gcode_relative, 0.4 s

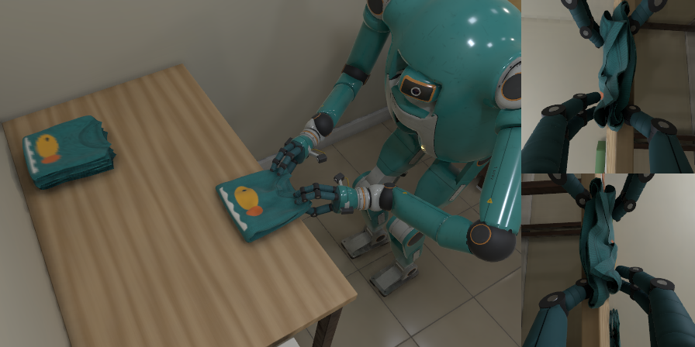R 511 -55 815, 90 43 0, 0 0 100, 21, tips 0 -19 145, 12 18 147, -12 19 146. L 510 57 814, 91 -42 0, 0 -1 -100, 20, tips 0 19 145, 12 -18 147, -12 -18 147. Base. Camera 956 640 1793, -32 -56 -76, -87 49 0

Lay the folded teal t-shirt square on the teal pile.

T1 G91 G1 X0.1 Y-0.1 Z-2.6 A0.0 B0.0 C0.0 S4.5
T1 M100 (thumb) 0.0 2.9 0.1
T1 M100 (index) 0.0 -2.8 0.1
T1 M100 (middle) 0.0 -5.4 0.2
T2 G91 G1 X-0.3 Y-0.7 Z-2.6 A0.0 B0.0 C0.0 S4.7
T2 M100 (thumb) 0.0 -2.9 0.1
T2 M100 (index) 0.0 3.6 0.1
T2 M100 (middle) 0.0 3.6 0.1
